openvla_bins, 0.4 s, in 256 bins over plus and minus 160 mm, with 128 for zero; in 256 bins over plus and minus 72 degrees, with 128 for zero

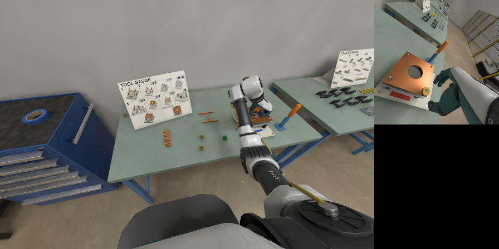R 386 -52 698, 1 66 75, 100 -3 1, 46, tips 15 17 124, 23 77 125, 6 77 126, -10 40 66, -22 39 60. Base. Head -12 48. Camera 1502, 0 -66 -75

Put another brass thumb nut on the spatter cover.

98 164 120 128 114 112 121 128 128 128 128 128 128 128 128 128 128 128 128 128 128 128 128 128 128 128 128
